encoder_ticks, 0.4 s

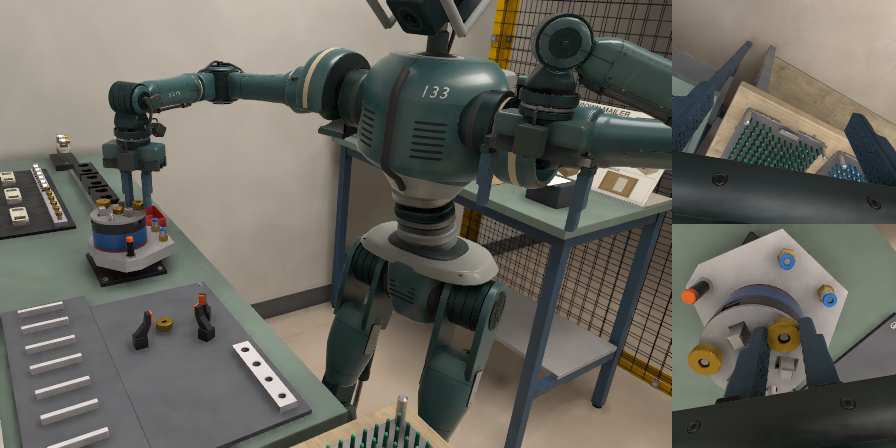R joints 40 85 -40 107 -94 91 164, 376 -450 133, 0 0 -100, -60 80 0, 26. L joints 131 80 -94 137 -58 108 -118, 253 291 302, 0 0 -100, 0 100 0, 110. Torso joints 473. Base. Camera 934 519 536, -72 -58 -38, -64 76 6
2499,3010,1592,3265,979,3083,3913,26,3534,2963,974,3610,1387,3279,706,110,473,0,0,2048

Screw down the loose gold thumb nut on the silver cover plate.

2498,3007,1595,3264,977,3085,3691,41,3535,2963,974,3611,1387,3280,706,110,473,0,0,2048
